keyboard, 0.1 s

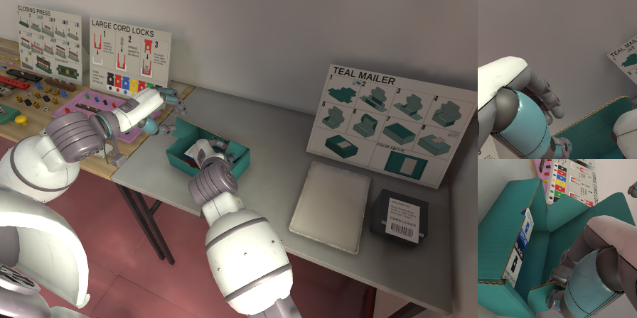R -58 622 581, 48 58 66, -73 -15 67, 0, tips 21 40 152, 30 56 152, 5 59 152. L -186 490 587, 40 77 49, -47 64 -61, 31, tips 21 -32 154, 30 -83 154, 6 -84 155. Base. Camera 1548, -2 74 67, 100 3 0

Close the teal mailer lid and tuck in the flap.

L> d1 s1 x1
